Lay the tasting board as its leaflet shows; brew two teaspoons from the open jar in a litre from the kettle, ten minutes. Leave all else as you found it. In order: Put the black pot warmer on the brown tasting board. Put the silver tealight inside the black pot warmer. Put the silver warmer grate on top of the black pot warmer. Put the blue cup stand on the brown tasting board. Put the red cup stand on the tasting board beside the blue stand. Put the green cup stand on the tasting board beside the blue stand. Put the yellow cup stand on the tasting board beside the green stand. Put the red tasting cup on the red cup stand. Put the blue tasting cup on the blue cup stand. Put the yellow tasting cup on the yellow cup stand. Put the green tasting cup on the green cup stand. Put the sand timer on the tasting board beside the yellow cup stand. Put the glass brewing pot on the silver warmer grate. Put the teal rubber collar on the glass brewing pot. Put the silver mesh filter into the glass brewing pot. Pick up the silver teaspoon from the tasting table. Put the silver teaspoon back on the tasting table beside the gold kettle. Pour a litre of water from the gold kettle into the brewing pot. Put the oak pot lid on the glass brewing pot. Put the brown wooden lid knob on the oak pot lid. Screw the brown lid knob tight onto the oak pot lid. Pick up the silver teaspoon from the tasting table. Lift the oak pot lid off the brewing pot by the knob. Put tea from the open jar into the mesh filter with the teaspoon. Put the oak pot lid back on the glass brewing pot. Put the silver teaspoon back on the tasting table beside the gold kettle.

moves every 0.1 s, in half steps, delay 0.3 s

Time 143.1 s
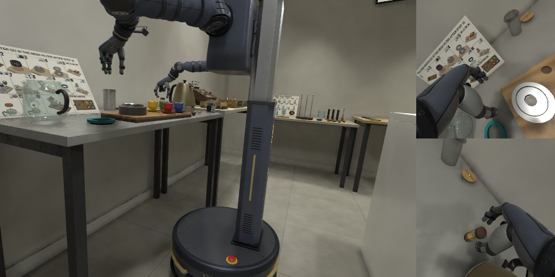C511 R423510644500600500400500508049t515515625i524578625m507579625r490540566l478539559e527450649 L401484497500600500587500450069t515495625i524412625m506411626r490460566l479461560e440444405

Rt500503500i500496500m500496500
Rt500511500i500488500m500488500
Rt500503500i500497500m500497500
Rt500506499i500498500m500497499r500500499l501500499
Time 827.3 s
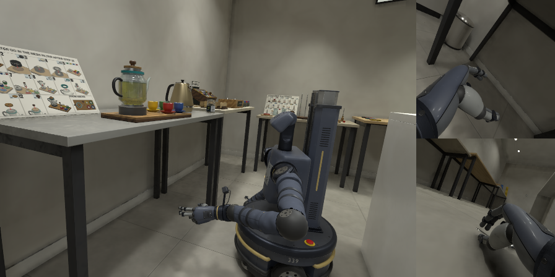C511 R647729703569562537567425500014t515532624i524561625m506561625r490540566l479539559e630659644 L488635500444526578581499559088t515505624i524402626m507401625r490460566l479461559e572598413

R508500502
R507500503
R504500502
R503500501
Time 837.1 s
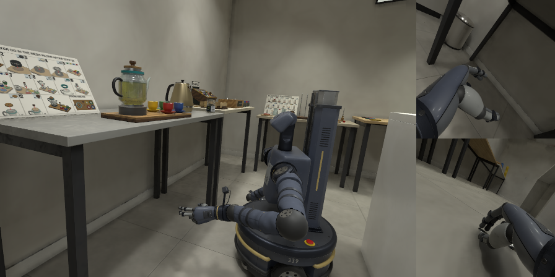C511 R652729705557579521582442495009t515535624i523559625m506560625r490540566l478539560e638655647 L488635500444526578581499559088t515505624i524402626m507401625r490460566l479461559e573598413

Rt500505500
Rt500505500i500495500m500494500
Rt500500499i500495500m500494500
Rt500498500i500495500m500499500
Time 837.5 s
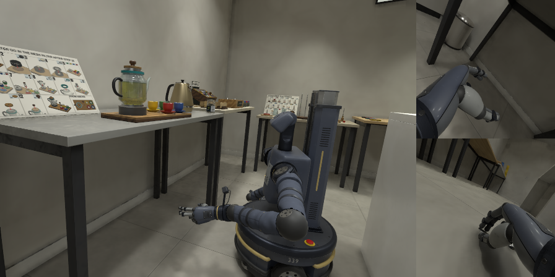C511 R651729705557579521582443495006t515536624i524557625m506557626r490540566l478539560e638655647 L488635500444526578581499559088t515505624i524402626m507401625r490460566l479461559e573598413

Rt500505498i500499499m500498498r500500499l501500499
Rt501511497i499499498r500500497l501500497
Rt501510498i499500499m500497498
Rt501506498i499498499m499496498r500500497l501500497
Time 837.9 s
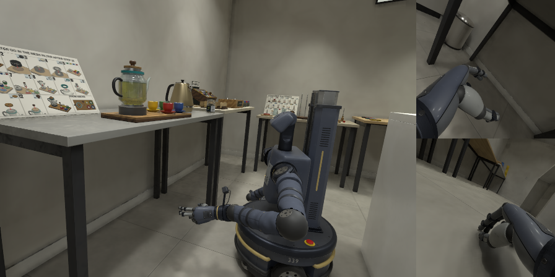C511 R651729705557579521582442495001t515537624i524552626m507553626r490540566l478539560e638655647 L488635500444526578581499559088t515505624i524402626m507401625r490460566l479461559e573598413

Rt500505499r500500497l500500498
Rl500500498
Rr500500497l500500498
hold
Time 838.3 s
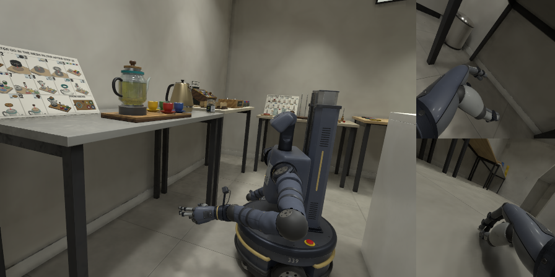C511 R651729705557579521582442495000t515540624i523554625m506554625r490540562l479539556e638655647 L488635500444526578581499559088t515505624i524402626m507401625r490460566l479461559e573598413

Rr500501498l500501498
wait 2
Rt501509497i499496499m500494498r499501499l500501499
Rt501510496m500494497r499501498
Ri499495498m500493497l500501499
Rr500501498l500501499
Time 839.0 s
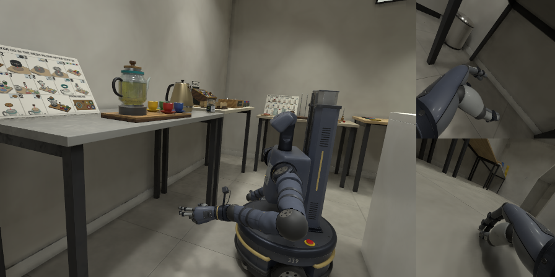C511 R651729705557579521582442495000t515540624i523553625m506554625r490541558l478541553e638655647 L488635500444526578581499559088t515505624i524402626m507401625r490460566l479461559e573598413

Rt501510497
R500496500r500501499
R500492500e510490505
R502486499503498501500e517488504
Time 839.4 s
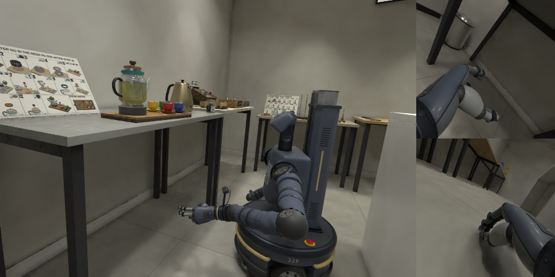C511 R651729705557579521582442495000t515540624i523553625m507553625r490542556l478542551e638655647 L488635500444526578581499559088t515505624i524402626m507401625r490460566l479461559e573598413

R502476499507496503500
R501466497509492506500
R497458495511488507500
R495452492514486508500e556480476
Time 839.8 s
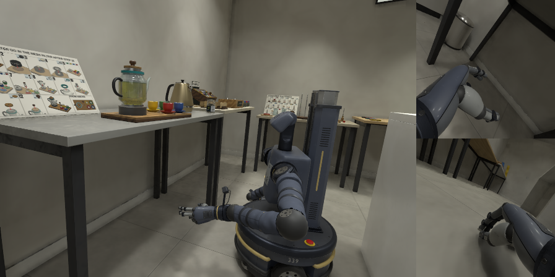C511 R652726705556579524582443495000t515540624i523553625m507553625r490543556l478542551e642652647 L488635500444526578581499559088t515505624i524402626m507401625r490460566l479461559e572598413

R491448489517484508500e555488460
R488444489518484510500e551494449
R488444489518484510500e543498445
R489448490517484508500e534502445
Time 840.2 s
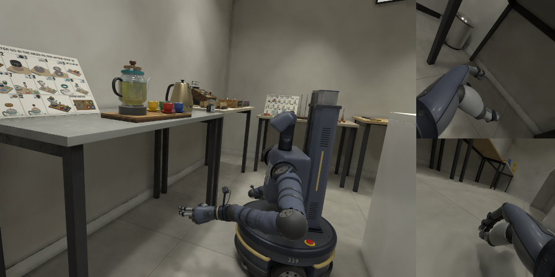C511 R650717704549580536586448497000t515540624i523553625m507552625r490543556l478542551e652649644 L488635500444526578581499559088t515505624i524402626m507401625r490460566l479461559e572598413

R493462493513488506500e523502457
R495476496509492504500e512502474
R496490498e504502488
hold
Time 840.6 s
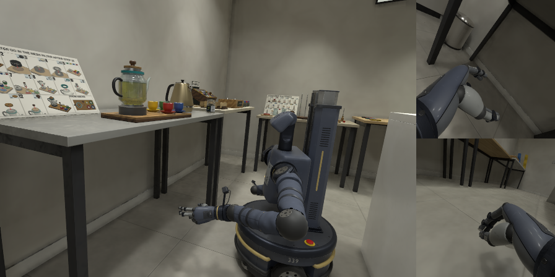C511 R647704702537577552589455502000t515540624i523553625m507552625r490543556l478542551e663648631 L488635500444526578581499559088t515505624i524402626m507401625r490460566l479461559e572598413

R500500500
hold
Rt501511496i500496499
R500498500 L500496500
R500490500e499492498 L500490500e500490500
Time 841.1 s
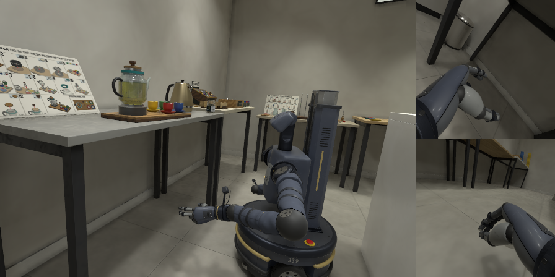C511 R647703702536576554590456502000t515540624i523553625m507552625r490543556l478542551e663648629 L488635500444526578581499559088t515505624i524402626m507401625r490460566l479461559e572598413

R500484500e499482498 L500484500e500482500
R500478500e500476500 L500480500e500476500
R500472500e500472500 L500474500e500472500
R500466500e500466500 L500464500e500466500
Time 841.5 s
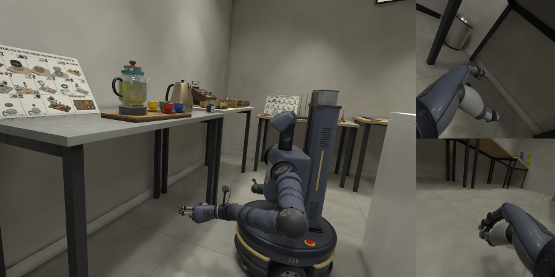C511 R647701702536576554590456502000t515540624i524554625m507552625r490543556l478542551e663647629 L488633500444526578581499559088t515505624i524402626m507401625r490460566l479461559e573597413

R500460500e500460500 L500460500e500460500
R500454500e502456499 L500456500e502458499
R500450500e503454501 L500450500e502454499
R500452500e503456501 L500450500e502454499
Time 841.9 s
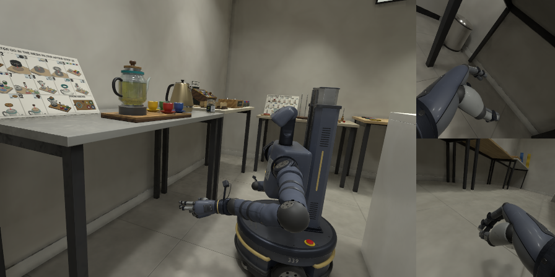C511 R647693702536576554590456502000t515540624i524554625m507552625r490543556l478542551e663639629 L488625500444526578581499559088t515505624i524402626m507401625r490460566l479461559e573589413

R500454500e502458499 L500452500e502458499
R500458500e500460500 L500458500e500460500
R500460500e500460500 L500462500e500460500
R500460500e500460500 L500460500e500460500
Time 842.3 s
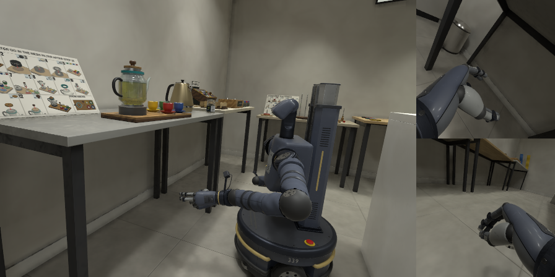C511 R647683702536576554590456502000t515540624i524554625m507552625r490543556l478542551e664629629 L488614500444526578581499559088t515505624i524402626m507401625r490460566l479461559e573579413

R500460500e500460500 L500458500e500460500
R500462500e500460500 L500460500e500460500
R500460500e500460500 L500460500e500460500
R500460500e500460500 L500462500e500460500
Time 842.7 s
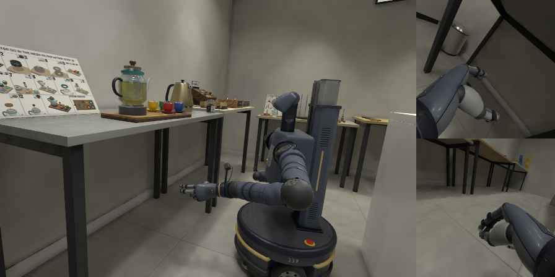C511 R647674702536576554590456502000t515540624i524554625m507552625r490543556l478542551e664620629 L488605500444526578581499559088t515505624i524402626m507401625r490460566l479461559e573570413

R500462500e500460500 L500462500e500460500
R500460500e500460500 L500458500e500460500
R500458500e500460500 L500458500e500460500
R500460500e500460500 L500462500e500460500
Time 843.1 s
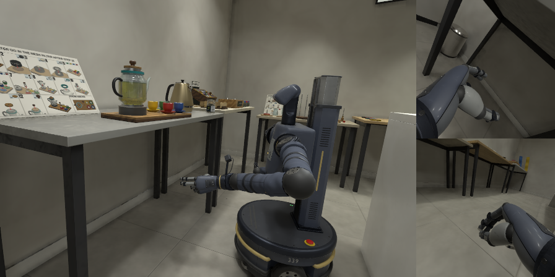C511 R647666702536576554590456502000t515540624i524554625m507552625r490543556l478542551e664613629 L488598500444526578581499559088t515505624i524402626m507401625r490460566l479461559e573563413

R500462500e500460500 L500462500e500460500
R500462500e500460500 L500460500e500460500
R500460500e500460500 L500460500e500460500
R500460500e500460500 L500462500e500460500
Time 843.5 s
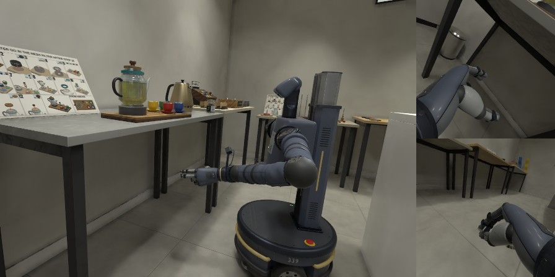C511 R647657702536576554590456502000t515540624i524554625m507552625r490543556l478542551e664604629 L488589500444526578581499559088t515505624i524402626m507401625r490460566l479461559e573554413

R500458500e500460500 L500458500e500460500
R500458500e500460500 L500458500e500460500
R500460500e500460500 L500462500e500460500
R500462500e500460500 L500462500e500460500
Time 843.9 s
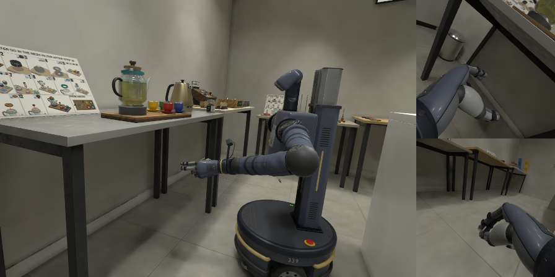C511 R647648702536576554590456502000t515540624i524554625m507552625r490543556l478542551e664595629 L488580500444526578581499559088t515505624i524402626m507401625r490460566l479461559e573546413

R500460500e500460500 L500458500e500460500
R500460500e500460500 L500460500e500460500
R500458500e500460500 L500460500e500460500
R500462500e500460500 L500462500e500460500
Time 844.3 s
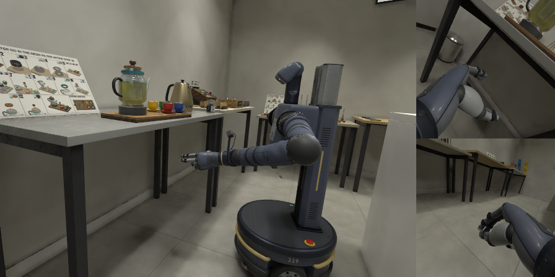C511 R647639702536576554590456502000t515540624i524554625m507552625r490543556l478542551e664587629 L488571500444526578581499559088t515505624i524402626m507401625r490460566l479461559e573537413

R500462500e500460500 L500460500e500460500
R500460500e500460500 L500460500e500460500
R500458500e500460500 L500460500e500460500
R500460500e500460500 L500462500e500460500
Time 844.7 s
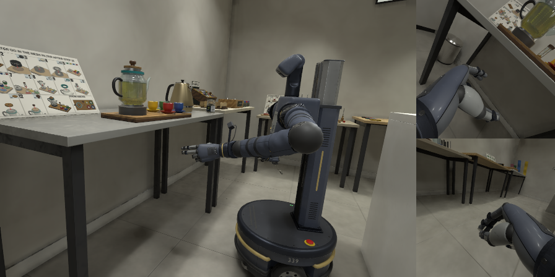C511 R647630702536576554590456502000t515540624i524554625m507552625r490543556l478542551e664575629 L488561500444526578581499559088t515505624i524402626m507401625r490460566l479461559e573526413

R500460500e500460500 L500460500e500460500
R500460500e500460500 L500460500e500460500
R500460500e500460500 L500458500e502460499
R500460500e500460500 L500458500e500460500
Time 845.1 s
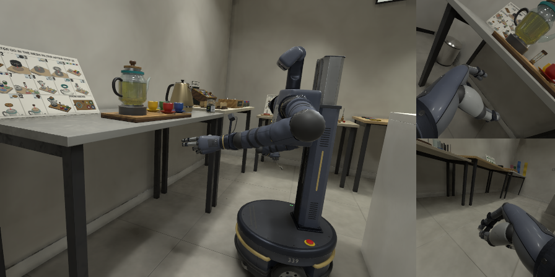C511 R647622702536576554590456502000t515540624i524554625m507552625r490543556l478542551e664569629 L488553500444526578581499559088t515505624i524402626m507401625r490460566l479461559e573519413

R500460500e500460500 L500460500e500458500
R500460500e500460500 L500460500e500460500
R500462500e500462500 L500464500e500462500
R500468500e497464499 L500470500e498464501
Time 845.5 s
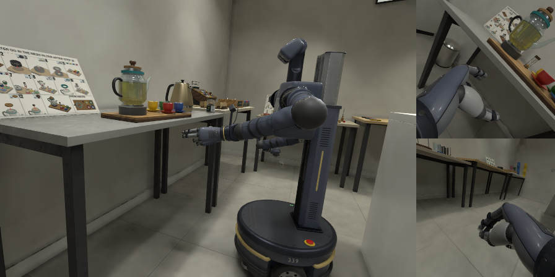C511 R647612702536576554590456502000t515540624i524554625m507552625r490543556l478542551e664558629 L488543500444526578581499559088t515505624i524402626m507401625r490460566l479461559e573508413

R500476500e496468500 L500474500e498468501
R500482500e497476499 L500482500e498476501
R500488500e500486500 L500488500e500486500
hold
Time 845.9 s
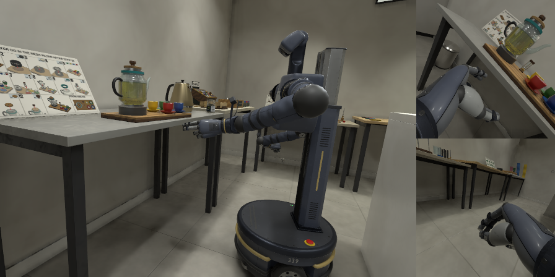C511 R647605702536576554590456502000t515540624i524554625m507552625r490543556l478542551e664551629 L488537500444526578581499559088t515505624i524402626m507401625r490460566l479461559e573502413

hold
hold
hold
R500496500 L500496500
R500490500t500511496m499496498e500492500 L500490500e500490500
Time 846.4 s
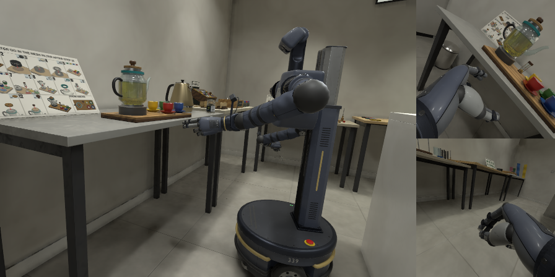C511 R647603702536576554590456502000t515540624i524554625m507552625r490543556l478542551e663548629 L488535500444526578581499559088t515505624i524402626m507401625r490460566l479461559e572498413

R500480500e500480500 L500482500e500480500
R500470500e500470500 L500470500e500470500
R500462500e500464500 L500462500e500464500
R500454500e503458501 L500454500e502458499
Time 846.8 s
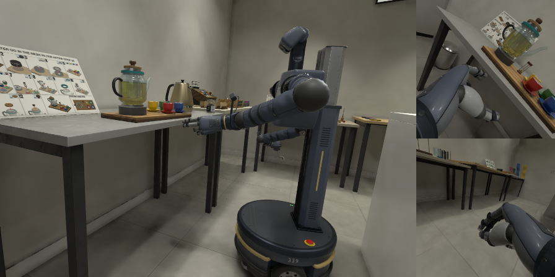C511 R647602702536576554590456502000t515541624i524554625m506553625r490543556l478542551e663547629 L488533500444526578581499559088t515505624i524402626m507401625r490460566l479461559e572497413

R500450500e504456500 L500448500e503456498
R500454500e502458499 L500454500e502458499
R500460500e500460500 L500460500e500460500
R500460500e500460500 L500460500e500460500
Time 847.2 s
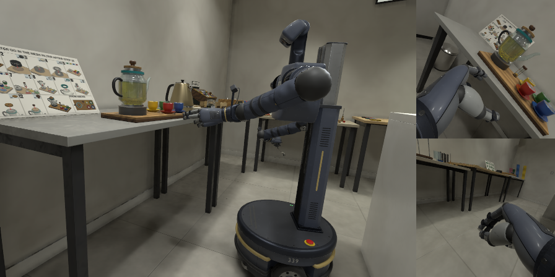C511 R647591702536576554590456502000t515541624i524554625m506553625r490543556l478542551e664537629 L488523500444526578581499559088t515505624i524402626m507401625r490460566l479461559e573487413

R500458500e500460500 L500460500e502460499
R500460500e500460500 L500462500e500460500
R500460500e500460500 L500460500e500460500
R500462500e500460500 L500460500e500460500
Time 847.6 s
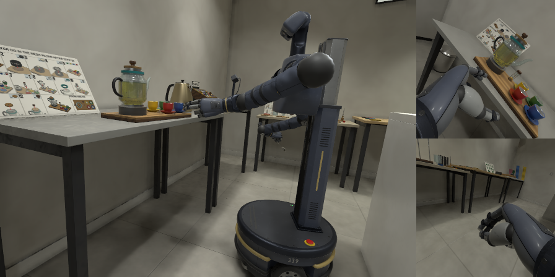C511 R647583702536576554590456502000t515541624i524554625m506553625r490543556l478542551e664530629 L488515500444526578581499559088t515505624i524402626m507401625r490460566l479461559e573480413

R500460500e500460500 L500460500e502458499
R500460500e500460500 L500460500e500460500
R500460500e500460500 L500460500e500460500
R500460500e500460500 L500458500e502460499
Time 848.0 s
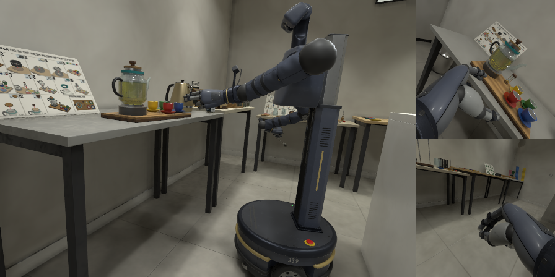C511 R647574702536576554590456502000t515541624i524554625m506553625r490543556l478542551e664521629 L488506500444526578581499559088t515505624i524402626m507401625r490460566l479461559e573472413

R500458500e500460500 L500458500e502460499
R500460500e500460500 L500462500e500460500
R500462500e500460500 L500462500e500460500
R500462500e498460501 L500462500e500460500
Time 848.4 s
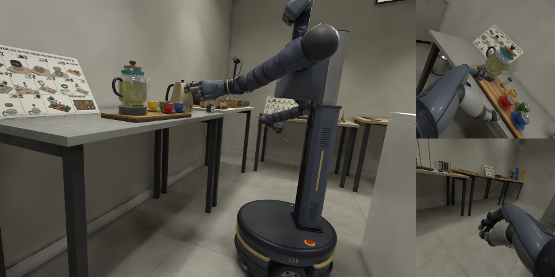C511 R647564702536576554590456502000t515541624i524554625m506553625r490543556l478542551e664510629 L488496500444526578581499559088t515505624i524402626m507401625r490460566l479461559e573461413

R500458500e500458500 L500458500e500458500
R500458500e500458500 L500458500e500456500
R500462500e500460500 L500462500e500458500
R500470500e497464499 L499468498e498464501
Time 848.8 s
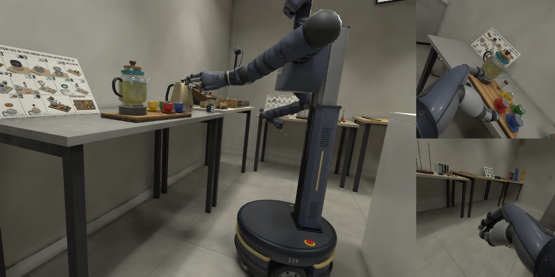C511 R647555702536576554590456502000t515541624i524554625m506553625r490543556l478542551e664501629 L488487500444526578581499559088t515505624i524402626m507401625r490460566l479461559e573452413

R500478500e496472500 L500478500e498472501
R500488500e497484499 L500490500e498486501
hold
hold
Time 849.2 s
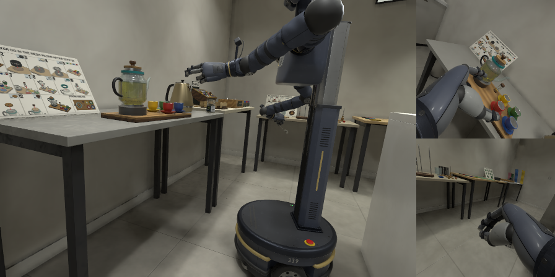C511 R647549702536576554590456502000t515541624i524554625m506553625r490543556l478542551e663493629 L488480500444526578581499559088t515505624i524402626m507401625r490460566l479461559e573444413

hold
hold
hold
R494498502498496501500
R484496505494492502500i498495498e498504494
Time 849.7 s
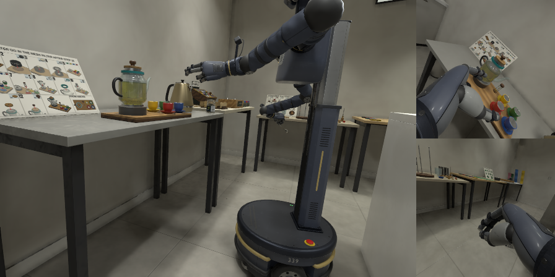C511 R647548702536576554590456502000t515541624i524554625m506553625r490543556l478542551e663493629 L488480500444526578581499559088t515505624i524402626m507401625r490460566l479461559e572443413

R471494511489486502500e496510490
R460492516488478503500e495510492
R448488519483472503500e495506496
R438486518480470506500e497496511
R424484515482470509500e498492523
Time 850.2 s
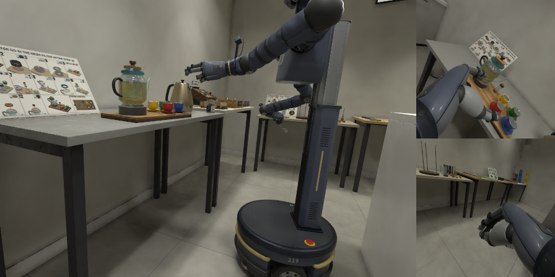C511 R643548703532579552590457510000t515541624i523554625m506553625r490543556l478542551e663494628 L488480500444526578581499559088t515505624i524402626m507401625r490460566l479461559e573443413

R414480509480470510500e495492529
R408478501479470511500e490494530
R406474493480470513500e488496529
R406472486481470512500e485498526
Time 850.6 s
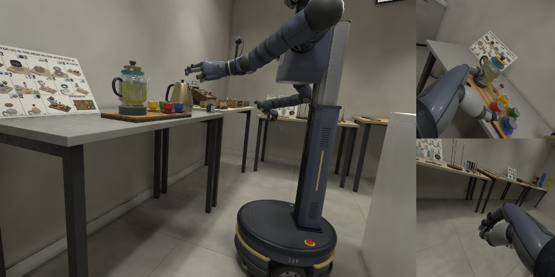C511 R629545707518587547587464534000t515541624i523554625m506553625r490543556l478542551e662494630 L488480500444526578581499559088t515505624i524402626m507401625r490460566l479461559e573443413

R407472480481472512500e481500526
R409470475481472512500e479502527
R411468471481472512500e478502526
R414466464481472512500e475504525
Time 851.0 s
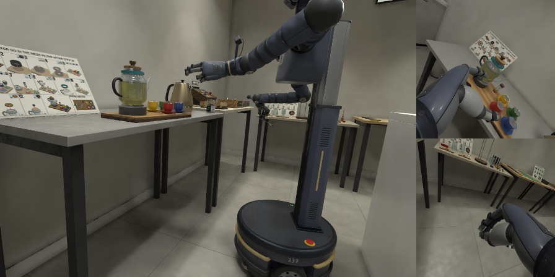C511 R605539704499594533577480561000t515541624i523554625m506553625r490543556l478542551e658493638 L488480500444526578581499559088t515505624i524402626m507401625r490460566l479461559e573443413

R418464460480472510500e476494534
R420462456480472510500e474492538
R422460452482470509500e469498534
R426458447482470509500e465502527
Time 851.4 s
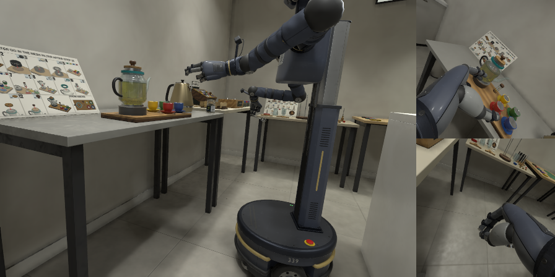C511 R587533698486597520565494575000t515541624i523553625m506553625r490543556l478542551e653494642 L488480500444526578581499559088t515505624i524402626m507401625r490460566l479461559e573443413

R430456445481470507500e462502526
R433456443481468507500e459502526
R437456441483466506500e458502527
R444456441483466506500e462486538
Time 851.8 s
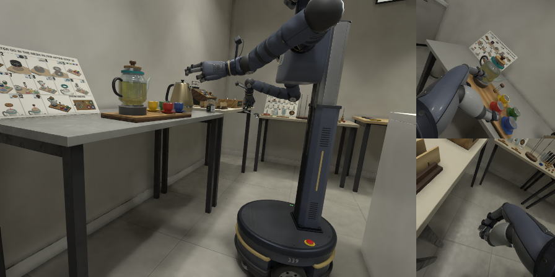C511 R570525686477597502547509588000t515541624i523553625m506553625r490543556l478542551e647493650 L488480500444526578581499559088t515505624i524402626m507401625r490460566l479461559e573443413

R449454442483466503500e470462557
R454456442483464503500e472444565
R458458444483464503500e473438562
R460460447483466503500e472434558
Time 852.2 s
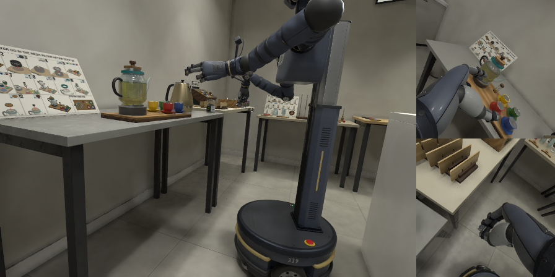C511 R554514670475595481520524595000t515541624i523553625m506553625r490543556l478542551e636489660 L488480500444526578581499559088t515505624i524402626m507401625r490460566l479461559e573443413

R462462451483466503500e472430553
R461464456482466502500e468424551
R460468459482466502500e466436540
R457472466483466503500e462454526
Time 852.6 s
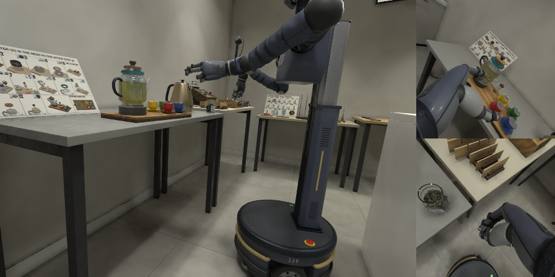C511 R546505659480592466497534594000t515541624i523553625m506553625r490543556l478542551e631479670 L488480500444526578581499559088t515505624i524402626m507401625r490460566l479461559e573443413

R452478469482466505500e460468518
R444484471481466503500t500510496i500496498m500494497e454474517
R439488475481468503500e447490510
R433496476480468506500e439520496
